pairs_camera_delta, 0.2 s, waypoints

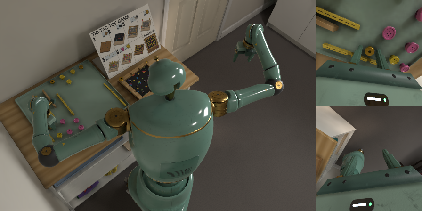R 474 -260 1584, -5 52 85, 100 -2 8, 75. L -579 108 1502, -5 52 85, 80 53 -28, 39. Base. Camera 1386, 5 -53 -85

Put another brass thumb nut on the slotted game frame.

R: position x=+1 y=+0 z=+1 rotation rx=-0.2 ry=+0.0 rz=-0.1 | L: position x=+1 y=+2 z=+2 rotation rx=+0.0 ry=+0.3 rz=+0.1 | base forward=+0 left=+0 turn_left=+0.0
